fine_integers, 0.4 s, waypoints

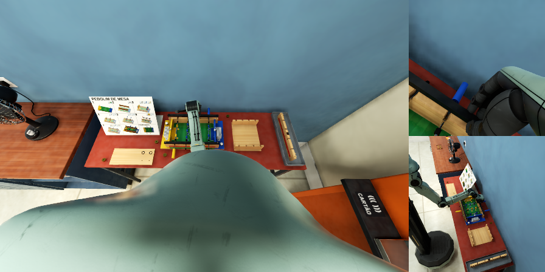R 692 202 121, 1 1 -100, 99 15 1, 11, tips 19 38 149, 31 68 150, 8 69 150, -14 52 67. Base. Head 10 62. Camera 93 11 944, 46 8 -88, 17 -99 0
69156,20159,12113,-20501,-23769,-273,1140,1872,3791,14866,3052,6826,15007,788,6855,14968,-1425,5208,6724,0,0,0,1728,10834

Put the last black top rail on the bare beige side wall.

69159,20187,11247,-20501,-23770,-270,0,1922,4887,14571,2950,6250,14813,817,6382,14739,-1429,5215,6726,2,-1,-2,1740,10834
